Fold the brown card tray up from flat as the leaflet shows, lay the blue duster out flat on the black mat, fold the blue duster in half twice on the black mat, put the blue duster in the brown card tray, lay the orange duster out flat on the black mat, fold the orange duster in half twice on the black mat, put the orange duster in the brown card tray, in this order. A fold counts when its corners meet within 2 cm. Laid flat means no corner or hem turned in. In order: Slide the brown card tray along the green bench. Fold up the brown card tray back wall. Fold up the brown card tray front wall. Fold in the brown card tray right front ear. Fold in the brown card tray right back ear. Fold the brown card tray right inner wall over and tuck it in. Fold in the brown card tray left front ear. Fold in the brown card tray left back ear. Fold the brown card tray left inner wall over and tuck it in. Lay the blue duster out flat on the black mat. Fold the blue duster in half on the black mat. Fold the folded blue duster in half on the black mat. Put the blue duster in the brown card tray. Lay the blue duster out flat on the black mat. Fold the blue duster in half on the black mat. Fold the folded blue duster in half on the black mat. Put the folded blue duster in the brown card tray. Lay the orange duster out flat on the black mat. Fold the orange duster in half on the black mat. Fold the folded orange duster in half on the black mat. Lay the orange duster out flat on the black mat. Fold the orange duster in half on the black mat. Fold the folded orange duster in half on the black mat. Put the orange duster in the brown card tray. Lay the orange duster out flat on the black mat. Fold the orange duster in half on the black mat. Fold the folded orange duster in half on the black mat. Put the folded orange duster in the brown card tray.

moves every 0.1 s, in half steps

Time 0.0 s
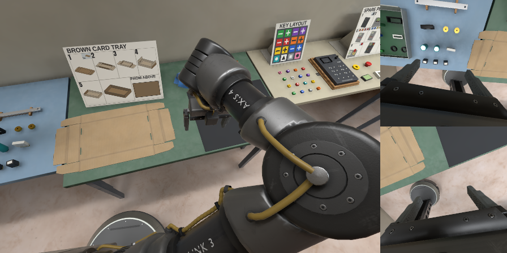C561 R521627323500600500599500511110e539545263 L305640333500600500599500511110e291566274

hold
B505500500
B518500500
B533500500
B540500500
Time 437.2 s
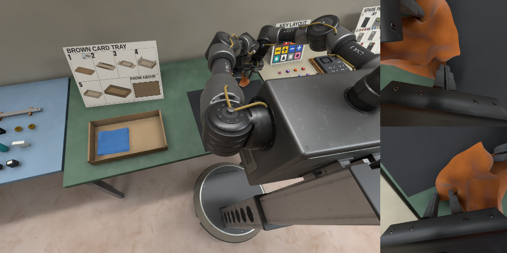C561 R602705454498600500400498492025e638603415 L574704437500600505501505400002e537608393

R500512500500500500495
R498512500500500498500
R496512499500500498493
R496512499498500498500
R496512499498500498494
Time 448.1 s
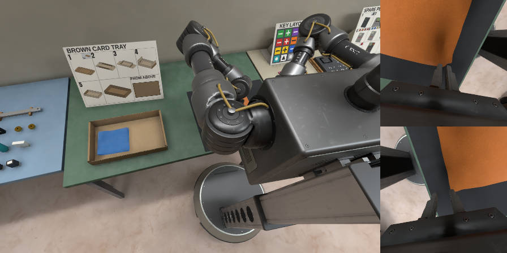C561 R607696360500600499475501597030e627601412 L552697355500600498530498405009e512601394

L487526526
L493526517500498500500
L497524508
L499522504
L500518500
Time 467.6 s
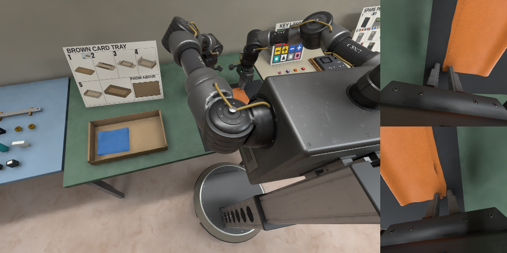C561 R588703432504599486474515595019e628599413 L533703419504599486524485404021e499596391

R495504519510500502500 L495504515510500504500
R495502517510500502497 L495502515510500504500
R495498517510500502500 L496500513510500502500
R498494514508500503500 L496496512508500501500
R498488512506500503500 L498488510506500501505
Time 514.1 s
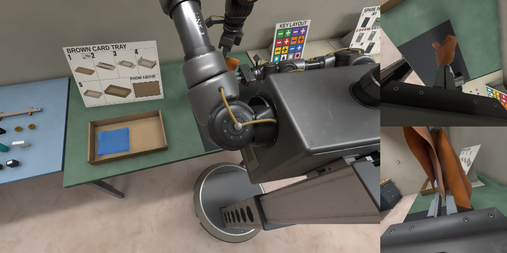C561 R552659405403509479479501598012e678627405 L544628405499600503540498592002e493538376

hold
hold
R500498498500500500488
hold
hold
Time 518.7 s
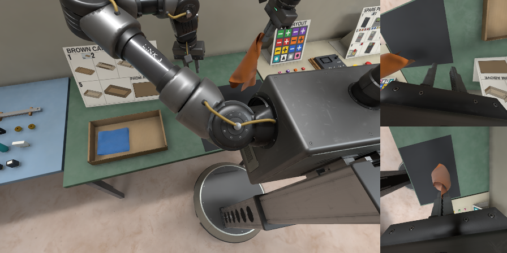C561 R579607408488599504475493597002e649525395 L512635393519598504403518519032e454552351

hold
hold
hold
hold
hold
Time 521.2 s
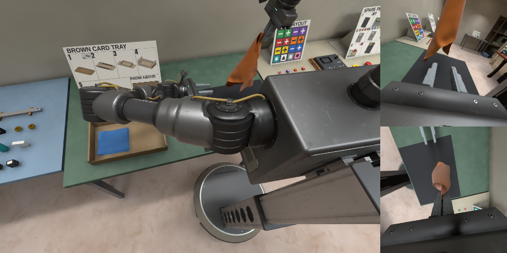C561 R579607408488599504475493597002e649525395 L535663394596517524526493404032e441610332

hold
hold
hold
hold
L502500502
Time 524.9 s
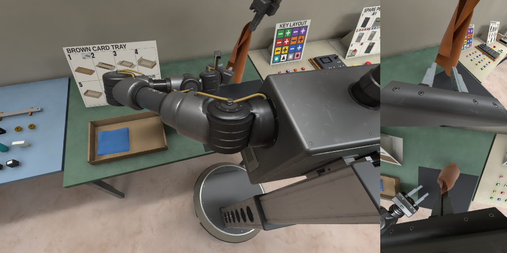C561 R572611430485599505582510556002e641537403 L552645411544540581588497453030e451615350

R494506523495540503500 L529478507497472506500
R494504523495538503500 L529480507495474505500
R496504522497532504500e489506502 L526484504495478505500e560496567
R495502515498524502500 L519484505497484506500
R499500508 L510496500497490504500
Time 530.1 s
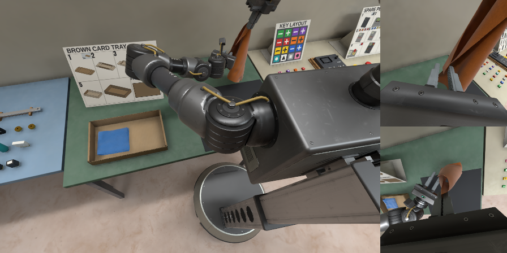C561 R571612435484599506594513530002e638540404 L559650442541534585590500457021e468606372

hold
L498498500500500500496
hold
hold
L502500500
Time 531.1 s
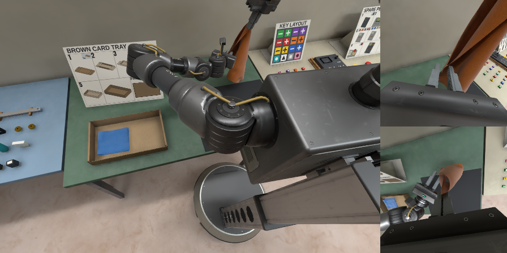C561 R571612435484599506594513530002e638540404 L559651443541534585590500457019e468606372

hold
hold
hold
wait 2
L498500498500500500491
L499500496500500500481e498496500
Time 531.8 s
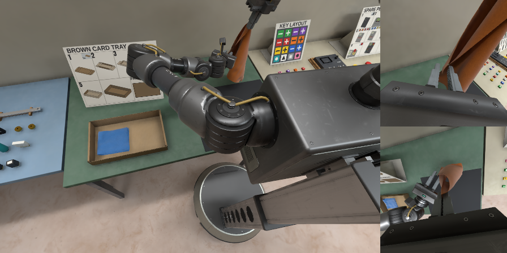C561 R571612435484599506594513530002e638540404 L559651443541534585590500457015e468606372

hold
L500500498
hold
hold
hold
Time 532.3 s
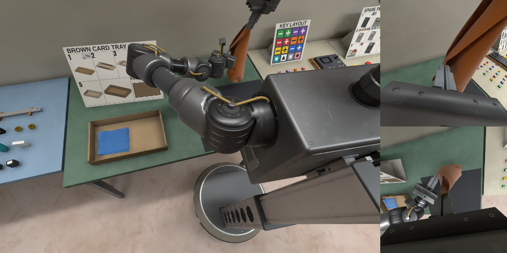C561 R571612435484599506594513530002e638540404 L559651443541534585590500457002e468606372

hold
hold
hold
L499496496
L495494491
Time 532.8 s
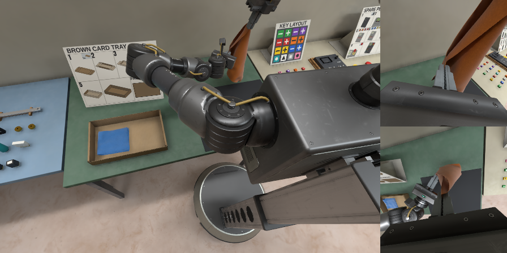C561 R571612435484599506594513530002e638540404 L559650442541534585590500457002e468606372

L492488487
L491486480
L490482476
L488482476
L492486485
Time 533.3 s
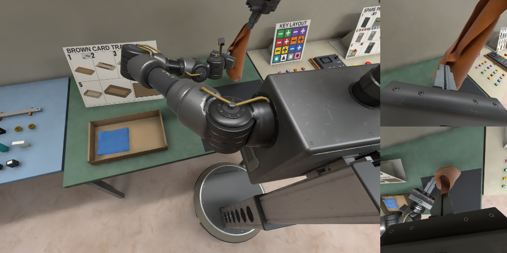C561 R571612435484599506594513530002e638540404 L556647437541535585590500457002e464604369

hold
hold
hold
hold
hold
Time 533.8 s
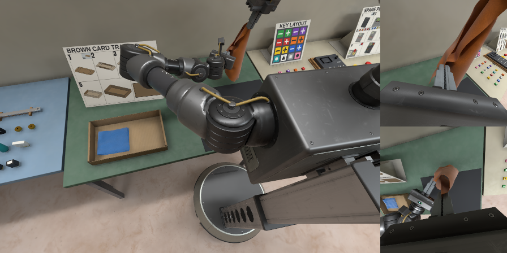C561 R571612435484599506594513530002e638540404 L556646437541534585590500457002e463604369

hold
hold
hold
hold
hold
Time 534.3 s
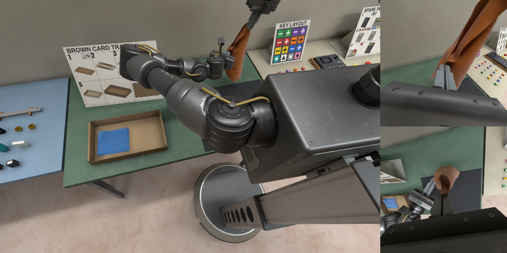C561 R571612435484599506594513530002e638540404 L556646437541534585590500457002e463604369

hold
hold
hold
hold
hold
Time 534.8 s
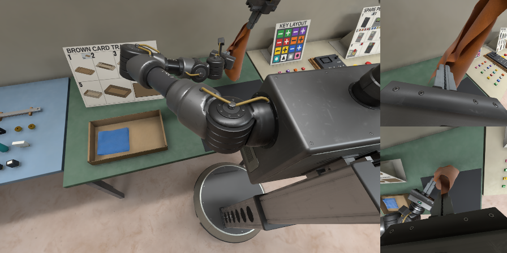C561 R571612435484599506594513530002e638540404 L556646437541534585590500457002e463604369

hold
hold
hold
hold
hold
hold
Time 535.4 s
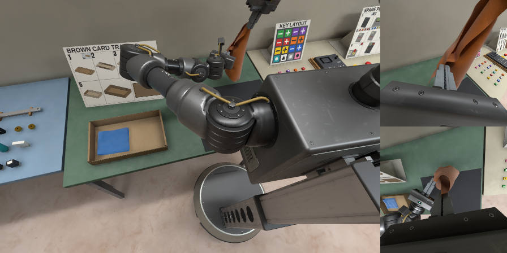C561 R571612435484599506594513530002e638540404 L556646437541534585590500457002e463604369

hold
hold
hold
L500500498500500500509
hold
L500500500
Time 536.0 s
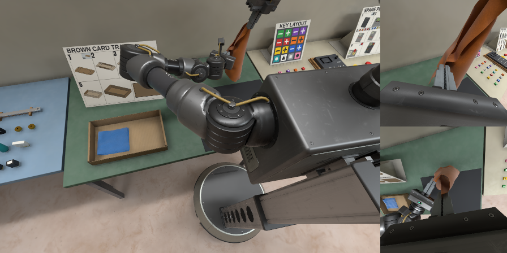C561 R571612435484599506594513530002e638540404 L556646437541534585590500457002e463604369

L500500500
L495498495500502500500
L490498488498506502500
L481498483495508503500e478468486
L475498478493510503500
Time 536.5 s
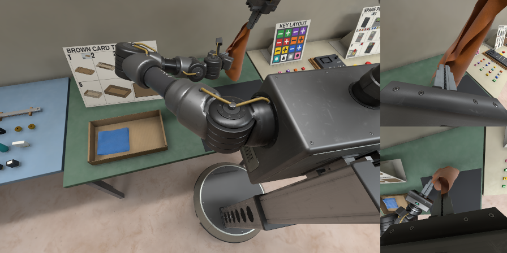C561 R571612435484599506594513530002e638540404 L554646435543536583589500454002e461602367

L474498475493512505500
L474498473491514505500
L472496475491514505500
L472496475493512505500
L472498475493512505500
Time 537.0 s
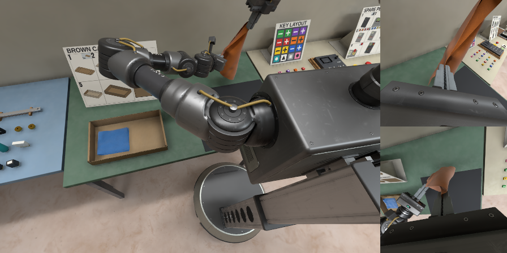C561 R571612435484599506594513530002e638540404 L547645428551543575583500444002e453593360

L472498475493512505500
L475500480493510503500
L480502485493506503500
L489504490
hold
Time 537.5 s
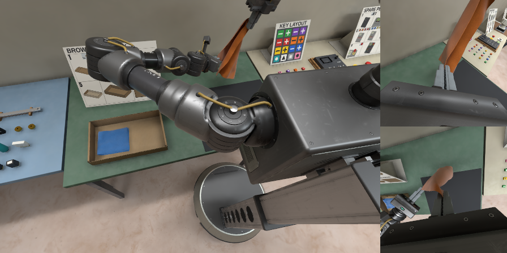C561 R571612435484599506594513530002e638540404 L542645424554547570579499439002e449589354

hold
hold
hold
hold
hold
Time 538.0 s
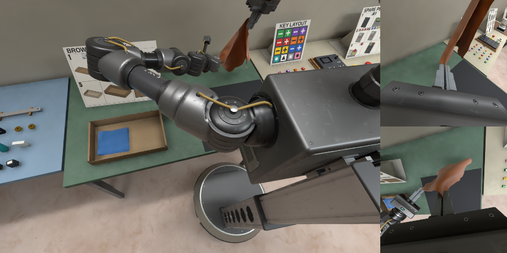C561 R571612435484599506594513530002e638540404 L542645424554547570579499439002e449589354

hold
hold
hold
hold
hold
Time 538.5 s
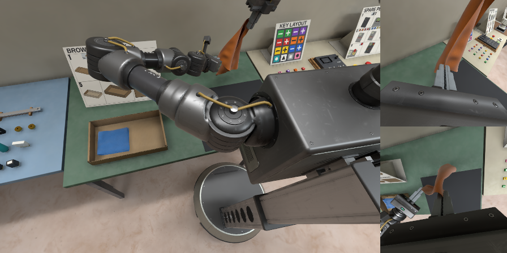C561 R571612435484599506594513530002e638540404 L542645424554547570579499439002e449589354

hold
hold
hold
hold
hold
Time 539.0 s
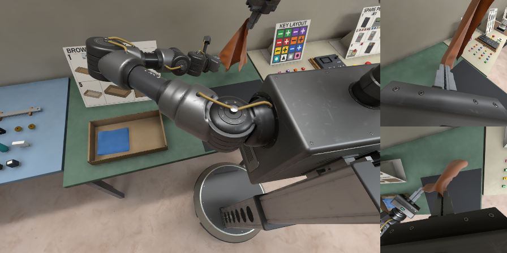C561 R571612435484599506594513530002e638540404 L542645424554547570579499439002e449589354

hold
hold
hold
hold
hold
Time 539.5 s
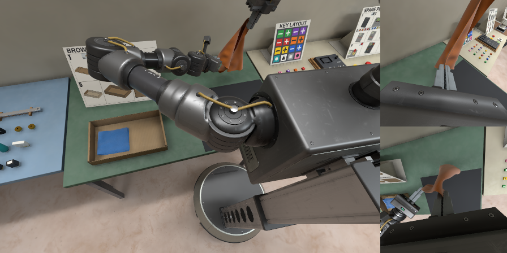C561 R571612435484599506594513530002e638540404 L542645424554547570579499439002e449589354

hold
hold
hold
hold
hold
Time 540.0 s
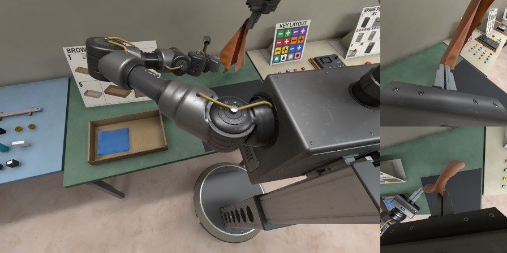C561 R571612435484599506594513530002e638540404 L542645424554547570579499439002e449589354

hold
hold
hold
hold
hold
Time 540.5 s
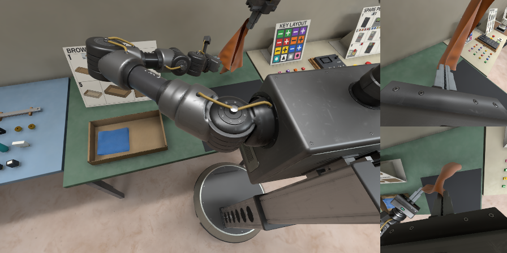C561 R571612435484599506594513530002e638540404 L542645424554547570579499439002e449589354

hold
hold
hold
hold
hold
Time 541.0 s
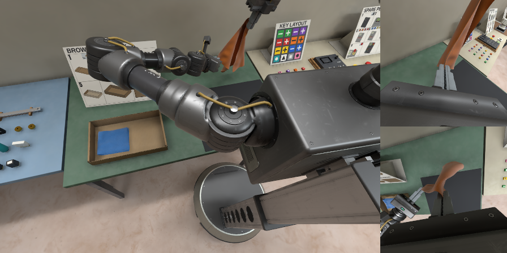C561 R571612435484599506594513530002e638540404 L542645424554547570579499439002e449589354

hold
hold
hold
hold
hold
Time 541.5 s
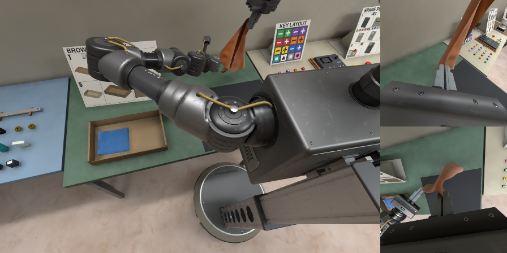C561 R571612435484599506594513530002e638540404 L542645424554547570579499439002e449589354

hold
hold
hold
hold
hold
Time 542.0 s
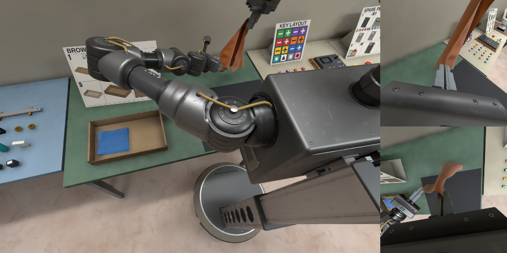C561 R571612435484599506594513530002e638540404 L542645424554547570579499439002e449589354

hold
hold
hold
hold
hold
hold
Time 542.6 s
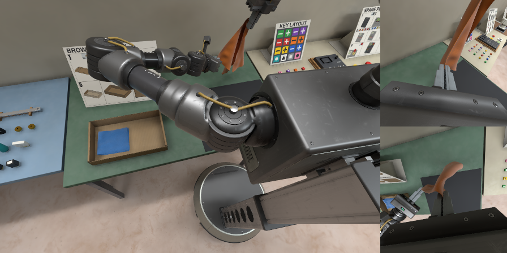C561 R571612435484599506594513530002e638540404 L542645424554547570579499439002e449589354

hold
hold
hold
hold
hold
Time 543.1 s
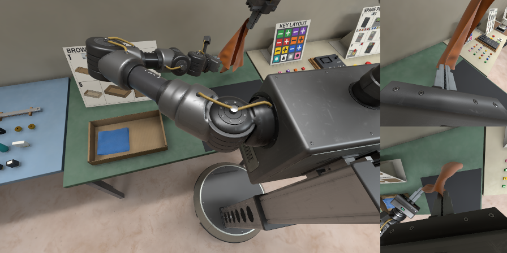C561 R571612435484599506594513530002e638540404 L542645424554547570579499439002e449589354

hold
hold
hold
hold
hold
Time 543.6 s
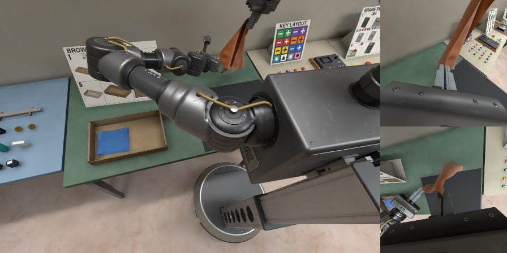C561 R571612435484599506594513530002e638540404 L542645424554547570579499439002e449589354

R502500500500492500500 L498496500499504506490
R504502501502484498500 L496490499496506512500
R508506501505472495500 L496484499491510517500
R510508500505466493500 L494480499488512522500e517424519
R510510500505462493500 L490480498485514526500
